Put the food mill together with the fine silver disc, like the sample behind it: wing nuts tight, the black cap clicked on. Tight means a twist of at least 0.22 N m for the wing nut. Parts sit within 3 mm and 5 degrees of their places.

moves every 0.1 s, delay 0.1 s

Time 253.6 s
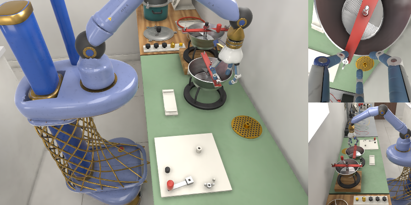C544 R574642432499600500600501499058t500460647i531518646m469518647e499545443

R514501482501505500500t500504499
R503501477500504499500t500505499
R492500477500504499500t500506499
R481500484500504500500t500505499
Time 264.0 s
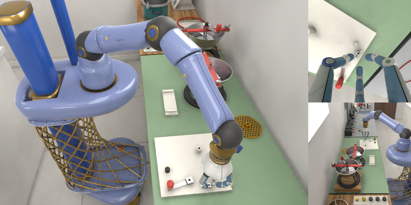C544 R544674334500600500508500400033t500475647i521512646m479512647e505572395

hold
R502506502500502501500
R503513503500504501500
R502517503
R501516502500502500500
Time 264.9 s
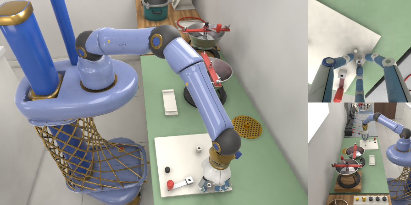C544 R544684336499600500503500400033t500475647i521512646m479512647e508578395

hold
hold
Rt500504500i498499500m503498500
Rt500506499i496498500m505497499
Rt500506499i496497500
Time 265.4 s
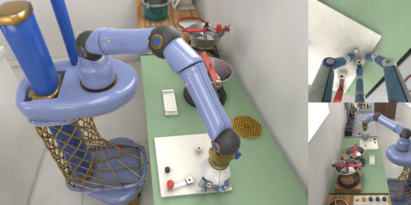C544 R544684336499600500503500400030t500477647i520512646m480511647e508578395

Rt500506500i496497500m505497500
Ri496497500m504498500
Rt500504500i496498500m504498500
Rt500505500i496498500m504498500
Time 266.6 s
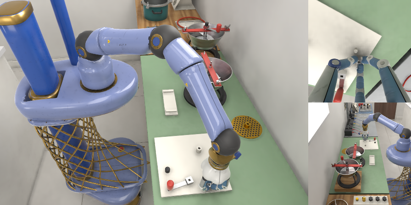C544 R544684336499600500503500400009t500487646i510506645m489508646e508578395

R500497500m508491495
R500491500
R500482501500498500500
R500472506500492500500
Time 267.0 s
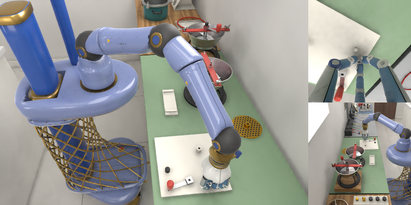C544 R544681336499600500504500400010t500487646i510506645m489508646e507577395

R500462513500485500500
R500457526500476501500t500510496m509490494
R500455538500469501500t500511495i493495496m510489493
R500459547500464501500t500512494i491494495m511488492
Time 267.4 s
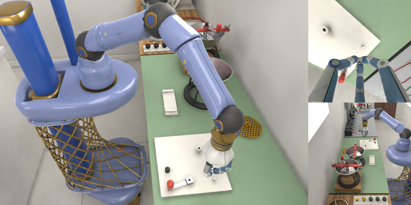C544 R545665343499600500530500405010t500486647i510506645m489508646e504564400

R500464552501461501500t500513493m512488491
R501469555501458501500
R501473556500456501500t500512494i492494495m512488491
R501478554500456501500
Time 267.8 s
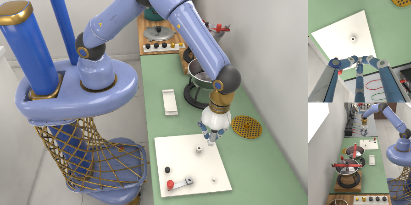C544 R545650367500600499582500443009t500487646i509506645m489507646e494543415

R501480554501455501500
R501482552500456501500
R501483552500455501500
R502485551500455501500
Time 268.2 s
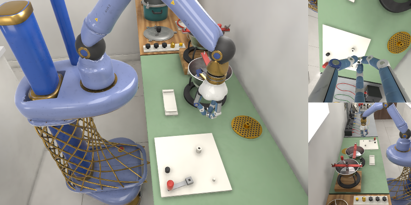C544 R546643387500600499600500496009t500487647i509506645m489507646e487536422

R502487551500456501500m511487491
R502488551500457501500
R502488551500456501500t499513493i493494496
R501489550501456501500
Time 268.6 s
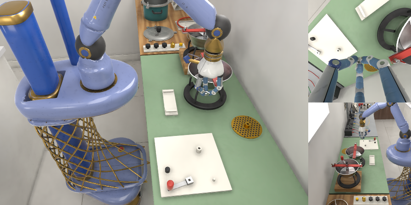C544 R547637408499600499582501557009t500486647i509506645m488507646e481531427

R502490551501456501500
R502491553500456500500
R503491554500456500500
R503492555500457500500
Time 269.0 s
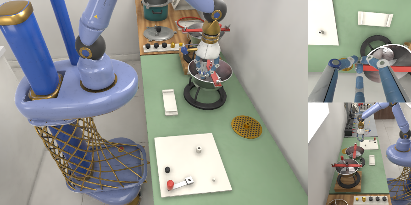C544 R548632433499600500523501597009t500486647i509506645m489507646e477529433

R504493557500457500500t499513493i494495496m511487491
R505493559500457500500
R505494562501457500500e511506516
R507496562501460500500
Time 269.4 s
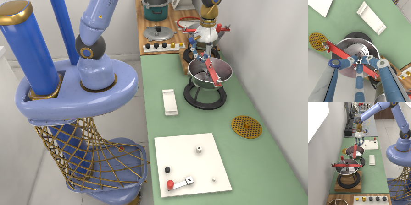C544 R551630454499600499468500595009t500486647i509505645m488506646e479529436

R509499562500463500500t499514493i495495497
R512503557500469500500
R514508550501475500500
R513513534501483499500
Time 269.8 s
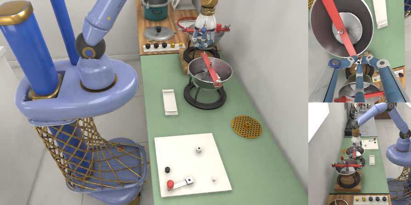C544 R555630479498600499426499567009t500486647i509505645m489506646e487535444

R510515515501491499500
R505509504
R502503500t499514493i496496498m511486492
hold
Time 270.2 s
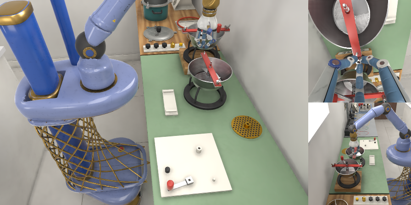C544 R559635486499600500418499557009t500486647i509505645m489506646e494540448

hold
R500500499500500500500
hold
R500500500
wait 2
R500501500
R501503499
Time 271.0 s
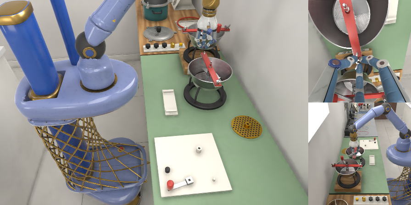C544 R559635485499600500418499557009t500486647i510506645m488506646e494540448

R502504499t499514492i497495497m511487491
R503505498
R502505498499500499500
R502505499
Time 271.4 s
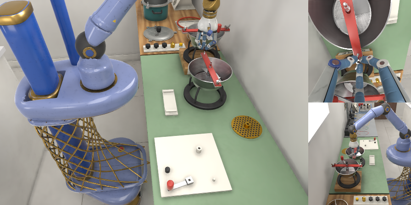C544 R560637485499600500418499557009t500486646i510505645m489506646e495541448

R501504500500504500500
R501504500500512500500
R500503500500518500500
R500502501500519500500
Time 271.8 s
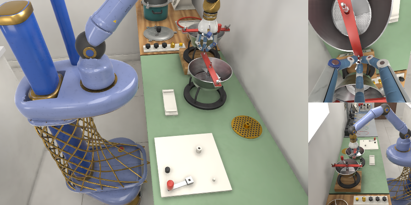C544 R560639485499600499423500563009t500486646i510505645m489506646e495542448

R500502500501520500500t499515493i497496499
R500502500501520500500
R500502500500519500500
R500502501500519500500
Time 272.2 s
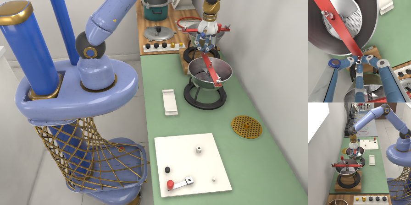C544 R560640485499600500444500583009t500486647i510505646m489506646e495542450

R500503501500520500500t499515492
R500503501500520500500
R500503501500519500500
R500504501501519500500
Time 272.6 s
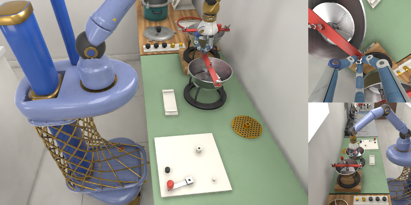C544 R560641485500600499470501595009t500486647i510505646m489506646e495542452

R500503500501519500500
R500502501500519500500
R500502501500520500500
R500502501501520500500
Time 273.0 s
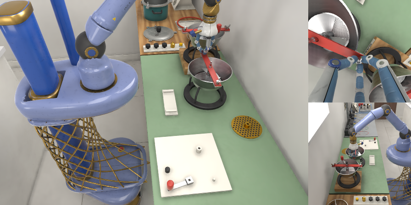C544 R561642485500600499498501600009t500486647i510505646m489507646e494542454

R500502501501520500500
R500502501500519500500
R500501501500515501500
hold
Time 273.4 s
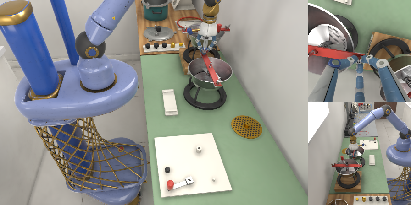C544 R561642485500600499527501596009t500486646i510505646m489507646e494542456

R499502501500502500500
hold
hold
hold
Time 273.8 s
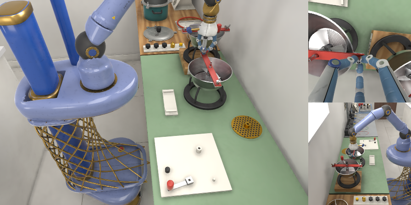C544 R561642485500600499534501594009t500486646i510505646m489507646e494542457

R500500500500500500500
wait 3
R500500500
hold
hold
Rt499515492i496497497m509486492
Rt499510495i497498498m508492495
Rt500503499i499499500m502497499
Rt500499500i501500500m499500500
Rt500498500i501500500m499500500
Rt500498500i502501500m498500500
Rt500498500i503501500m498501500
Rt500494500i507504500m493503500
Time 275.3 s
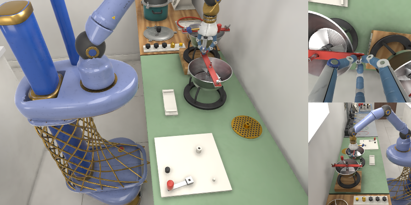C544 R561642485500600499534501594013t500484647i512506646m488508646e494542457

Rt500489499i511507500m487506500
Rt500485499i515509500m483508500
Rt500486500i514509501m486507501
hold
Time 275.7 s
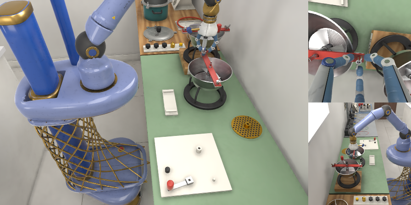C544 R561642485500600499534501594035t500473646i521511646m477513646e494542456

Rm497502500
Rt500499500
hold
R501500501
R503499505
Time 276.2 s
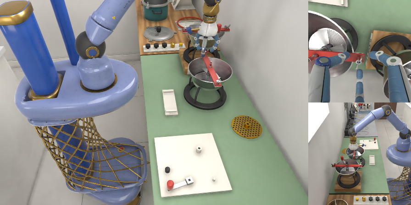C544 R561642485500600499534501594054t500465647i531517647m470518646e494542456

R506499509
R506499509501499500500
R503499507501500500500
R494499509501502500500
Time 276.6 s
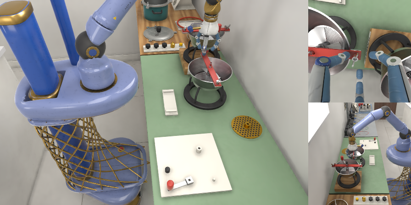C544 R563642488500600499533501594054t500465647i531517647m470518646e495544458

R488500514500503500500
R492500519500504500500
R502499521500504500500
R514500518500504500500
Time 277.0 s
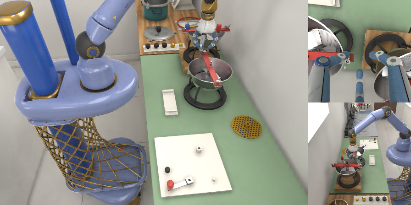C544 R560642493500600500537501593056t500462647i531517647m470518646e494544460

R521500510500504500500t500504499
R524500499501504500500
R524500489501505499500t500505499i492514501
R517501481500506499500i488517501
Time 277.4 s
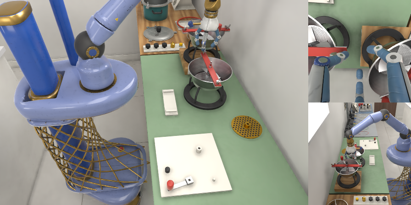C544 R565642497499600500540501592060t500463647i541504646m470518646e498549463

R505502478499507500500i490518500
R490502483499506500500t500497501i494514500
R481501490500505500500t500495501i497509499
R479501502500505500500t500493502i501499501
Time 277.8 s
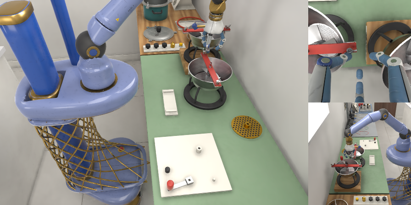C544 R568642490500600500547500588050t500471645i528521646m470518646e498547460

R481500515500505501500t500492502i503496501
R492499523500504500500t500496501i503495501
R505500522500504500500
R516500515500505500500t500502500i501501500
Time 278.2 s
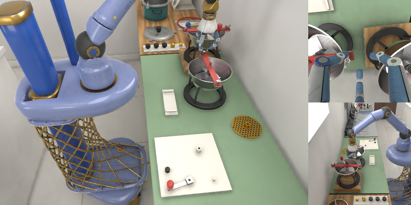C544 R562642493500600500552501585057t500460647i530517647m470518646e495545461

R524501509500505500500t500505499i503506501
R526501498500505500500t500507499i502515502
R524502487500506499500t500508498i503522503
R513503479499506499500t500505499i503526504
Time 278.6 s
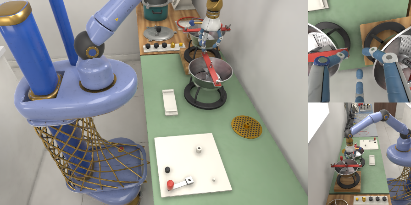C544 R567641496498600500556500583054t500462647i531497643m470518646e499550463

R501503477498506499500t500499500i502527503
R490503482498505499500t500491502i502523502
R484502490498505499500t500485505i501518501
R483502505499504500500t500489503i498505500
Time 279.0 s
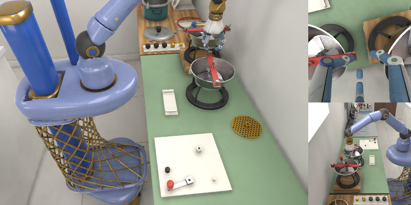C544 R567642489499600500562500579052t500473644i534521647m470518646e498547460

R488500517500504500500t500497501i497494500
R500499521500504500500i497490500
R511499520500504500500t500501500i500496500
R520501514500504500500i504503500
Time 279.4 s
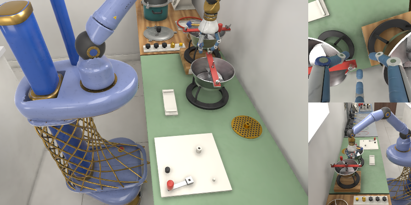C544 R563642492500600500566500575052t500463647i527514646m470518646e495546462

R525502505500505500500i505513502
R523503494499506500500i507521504
R516504486499506500500i508526505
R503503483499506500500i509526504
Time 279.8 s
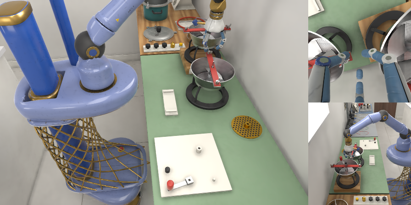C544 R571642492499600501570500571050t500463647i527503644m470518646e500551462

R494502481499506499500t500502499i510523502
R485501489499505499500i507515500
R479499500499504500500i499498500
R483500512499504500500i496492499
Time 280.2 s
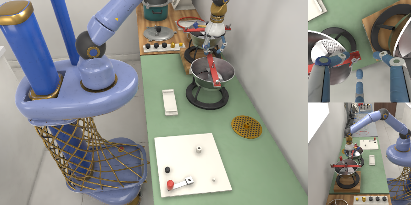C544 R568642487500600501574500567061t500465646i536527647m470518646e497547460

R493500518500504501500i495490499
R504500519500504501500
R514500518500504500500
R522501511500504500500i505507502
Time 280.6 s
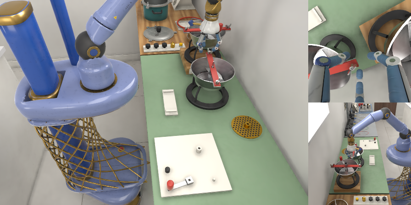C544 R564642492499600500578501562050t500465646i527510645m470518646e496547463

R525502501500505500500i508517504
R520504490499506500500i510523505
R510504483499506500500i513523504
R498502481499505500500t500502500i514518503
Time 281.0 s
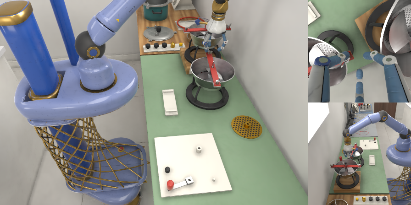C544 R572642491499600501582500558051t500463647i526510645m470518646e501552462

R490502482499504500500i511515502
R482500492499504500500t500502500i501500500
R480497502499504500500i495494499
R487488504i494492499
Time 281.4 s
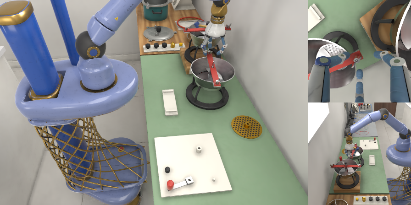C544 R568643486499600500585500553061t500465647i537527648m470518646e497547460

R496482502
R499486500500500500500t500499500
Ri499498500
hold
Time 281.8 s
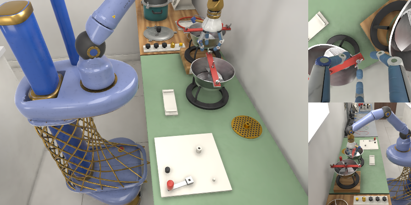C544 R565637487500600500586501551055t500465647i532519647m470518646e494544460

hold
hold
R500495498500506500500
R501490496500514500500
R500492493501526500500
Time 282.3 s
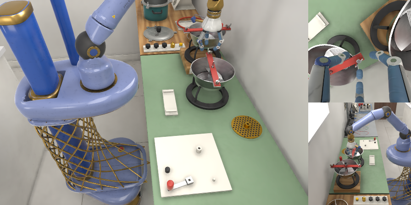C544 R565636486500600500589501546055t500464647i531518647m470518646e493543460

R500498491501536500500
R500501490501542500500
R500501489500543501500
R500501489501543501500
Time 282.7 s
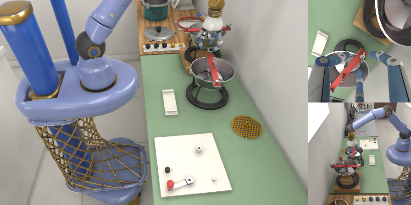C544 R565635483500600500600500503055t500464647i531518647m470518646e492542461

R501501489501543500500e496500508
R501501489501543500500
R500501489500542500500
R500501489500542500500
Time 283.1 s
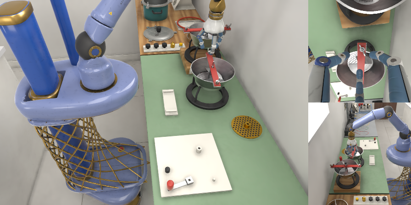C544 R565635478500600500582500443055t500464647i531518647m470518646e490542464

R500501489501542500500
R500501491501537500500
R500500492501530501500
R500500496500517500500
